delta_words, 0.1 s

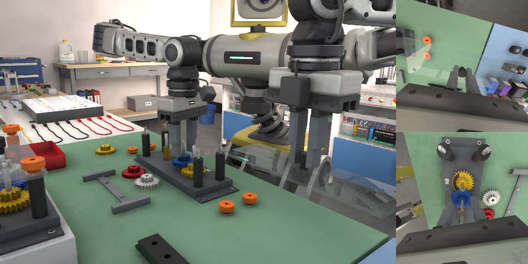R -32 219 677, 0 100 0, -63 0 -77, 38. L 150 150 424, 0 100 0, 58 0 -81, 17. Base. Camera 285, 0 26 97, 100 0 0

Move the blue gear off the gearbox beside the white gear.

R down 13 tipaway 0 L up 1 tipaway 0 close 17 B500500500
